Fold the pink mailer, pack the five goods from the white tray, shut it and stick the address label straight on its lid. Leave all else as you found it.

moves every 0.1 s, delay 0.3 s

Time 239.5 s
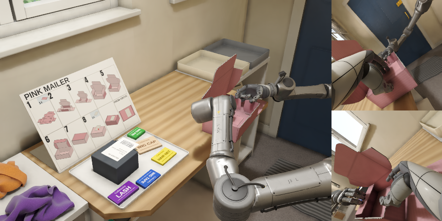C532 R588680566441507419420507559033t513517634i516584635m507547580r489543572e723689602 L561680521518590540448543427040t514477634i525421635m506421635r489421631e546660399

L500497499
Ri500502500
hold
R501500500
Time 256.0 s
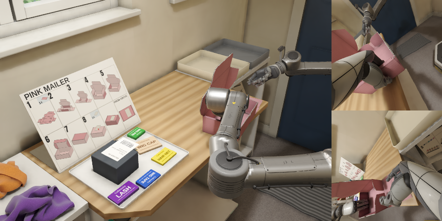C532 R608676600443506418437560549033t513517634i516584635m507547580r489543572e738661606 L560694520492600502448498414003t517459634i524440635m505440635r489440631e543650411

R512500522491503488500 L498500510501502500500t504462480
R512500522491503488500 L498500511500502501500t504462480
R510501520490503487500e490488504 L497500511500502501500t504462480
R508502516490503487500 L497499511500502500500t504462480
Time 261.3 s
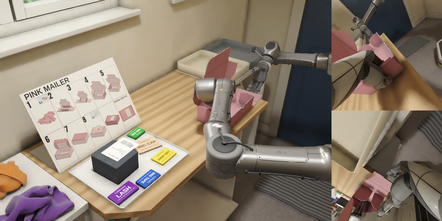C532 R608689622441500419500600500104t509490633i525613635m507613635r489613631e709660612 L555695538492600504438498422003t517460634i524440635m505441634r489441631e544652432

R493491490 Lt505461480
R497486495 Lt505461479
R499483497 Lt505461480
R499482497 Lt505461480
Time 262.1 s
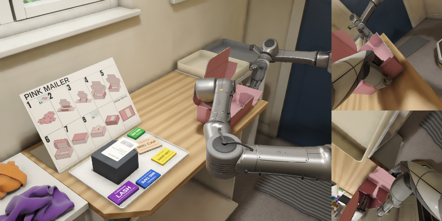C532 R603681616441500419500600500104t509490633i525613635m507613635r489613631e709657612 L555695538492600504438498422003t517460634i524440635m505441634r489441630e544652432

R493487491501500499500 L501508499t505461480
R491488489m500499501 Lt505461480r500503499
R490491487501500499500i500499501 Lt505461480
R490492487501500499500 Lt505461480
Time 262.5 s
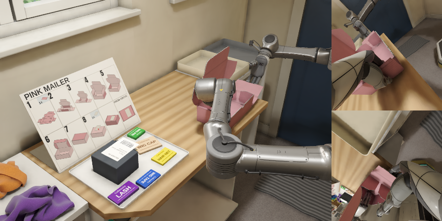C532 R601675613441501419500600501104t509490633i524613634m507613635r489613631e708653612 L555695538493600504438498422003t517460634i524441635m505441634r489442630e544652432

R489494486502500499500i501498500 Lt505461479
R489496486i501497500 Lt505460479r500503499
R489498486501500499500 Lt505460479m501509496
R489498486501500499500i500495502 Lt505460479
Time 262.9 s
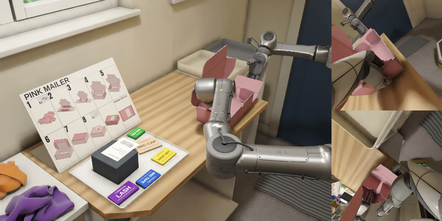C532 R597671608441504419502600503104t509490633i525612635m507613636r489613631e706651612 L555695538493600504438498421003t517460634i524441635m505441634r489442630e544652432

R490499487501500499500 Lt505460479m500509496
R492499490i499492502 Lt505460479
R494499493501500500500 Lt505460479
R495499494i499494501 Lt505459479
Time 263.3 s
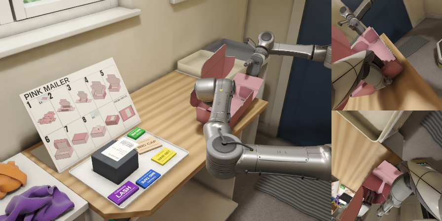C532 R592671602441506419504600505104t509490633i525610635m507612636r489613631e703651612 L555695538493600504438498421003t517461634i524441635m507442633r489443630e544652432

Ri500495501 Lt505459479
Ri500494502 Lt505459479
Ri500493502 Lt505459479
Ri499496501 Lt505459479
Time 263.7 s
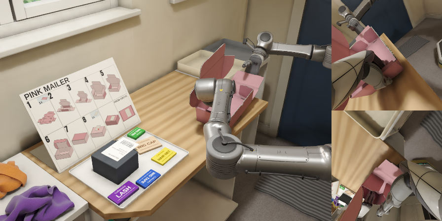C532 R591671600441507420504600506103t509490633i524606636m507612636r489613631e702650612 L555695538493600504438498421003t517461634i524442635m506442633r489443630e544652432

Lt505459479
Ri500499500 L500500499500500500500t504468486i498515493m500506497
Ri500500499 L501501500t501489497i499505498m500502499r500501500
L503502500t500501500i499500500m500500499r500499500
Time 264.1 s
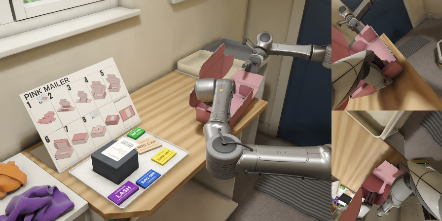C532 R590671600441507419504600506101t509490633i524603637m507612636r489613631e702651612 L555695538493600504438499421003t517461634i524442635m506442633r489443630e544652431

Ri500501500 L503500499i500499500m500499500
Ri500504500 L502498499t500499499r500498500
Ri501508499 L501497499t500499499i500499500m500498500
Ri501507498 L500497500499500501500t500501499i500497500m500497500r500497500
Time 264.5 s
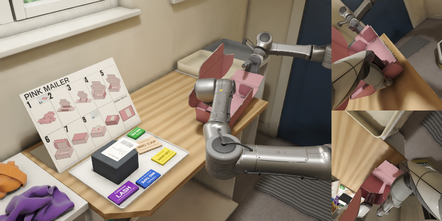C532 R590671600441507419504600506102t509490633i524603637m507612636r489613631e702651612 L555695538493600504438499421007t516465635i524441635m506442633r489443630e544652431

L499496500498499501500t499504499i500492500m500492501r500492501
L499496500498499501500t499507499i500487500m500489501r500489501
Ri500501500 L499495500498499501500t498510500i500487501m500487502r500489501
L498495500497498501500t498509500i501489500m500488501r500488501
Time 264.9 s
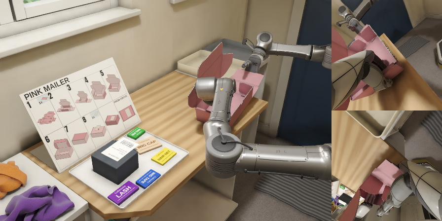C532 R590671600441506419503600505104t509490633i525612635m507612636r489613631e702651612 L555694538492600502439497421017t516468634i524434635m507435634r489436630e544651432

L498495500497498501500t499509500i501490500m500488501r500487500
L499495500497499501500t499509500i500490500m500489500r500487500
L500494500497499501500t498510500i500490500m500489500r500488500
L500494500498499501500t498510500i500490500m500489500r500489500
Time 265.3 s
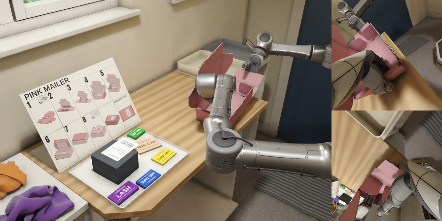C532 R590671600441506419504600505104t509490633i525612635m507612636r489613631e702651612 L555692539491600498441493420041t514478634i525421635m507421635r489422631e544649435

L499496499498499501500t498510500i500489500m500489500r500490500
L499497499498499501500t498510500i500489500m500489500r500490500
L499497499t498510500i500489500m500490500r500489500
L500498500499499500500t498511500i500490500m500490500r500489500
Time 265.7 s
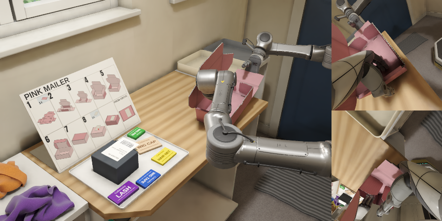C532 R590671600441506419504600505104t509490633i525612635m507612636r489613631e702651612 L554690539490599494442489419068t512491634i525407635m507406635r489407631e544646437

Lt499509500i500492500m500492500r500491500
hold
L500499498
hold
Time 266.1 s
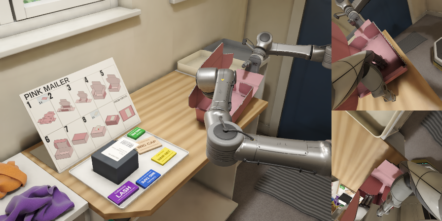C532 R590671600441506419504600505104t509490633i525612635m507612636r489613631e702651612 L554690539490599492443488419096t510505634i525393635m507393635r489393632e545645438

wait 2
L500500499
L500502499
L501503499
L501503499
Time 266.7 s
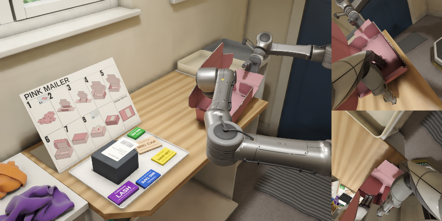C532 R590671600441506419504600505104t509490633i525612635m507612636r489613631e702651612 L554690539490599492443488419099t509506634i525391635m507391635r489391632e545645438

L501504499
L500505499
L500505499
L500505498
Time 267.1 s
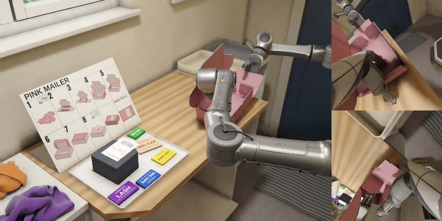C532 R590671600441506419503600505104t509490633i525612635m507612636r489613631e702651612 L554691539490599492443488419099t509506634i525391635m507391635r489391632e545646438

L500506498
L500507499
Rm500499499 L500507499
L500508498m499500501
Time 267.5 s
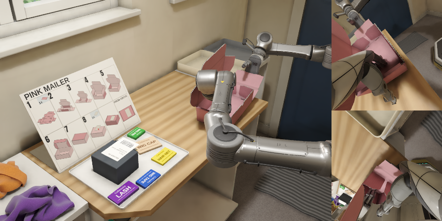C532 R590671600441506419503600505104t509490633i525613635m507613636r489613631e702651612 L554692539490599493443489419099t509506634i525391635m507391635r489391632e545647437

R500499499i499498501 L500499498499500501500
Ri499497501m499497501 Lm499499501
hold
hold
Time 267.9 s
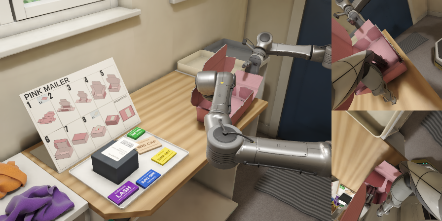C532 R590671600441506419503600505104t509490633i525614634m507614634r489613631e702651612 L554692540491599494443490419099t509506634i525392635m507392635r489391632e545648437

Rm500499500
Ri500499500
L500502499
L500503499
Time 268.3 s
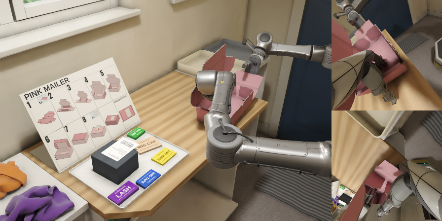C532 R590671600441507419504600506104t509490633i524612635m506613635r489613631e702651612 L554692540490599494443489419099t509506634i525391635m506392635r489391632e545647437

L500504500500500500500
L500504499
Ri501499501m501499501 L500505499m499497501
hold
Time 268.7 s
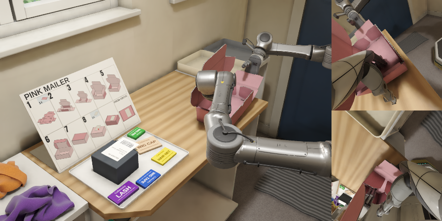C532 R590671600441507419503600506104t509490633i525613634m506613635r489613631e702651612 L554692540490599494443490419098t509506634i525391635m507393635r489391632e545648437

L500505499
Ri500497501 Lm499496500
Rm499497500 L500505498
Ri499496501m499496500
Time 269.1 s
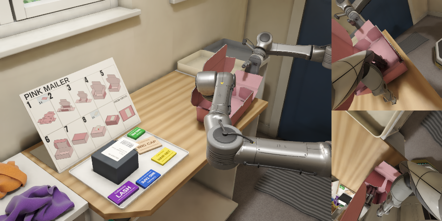C532 R590671600441507419504600506104t509490633i526614634m507615635r489613631e702651612 L554692540491599495442491419098t509506634i525391635m507393636r489391632e545648437

Lm499495500
Lm499495501
hold
Ri500496501m500497501 L500504499
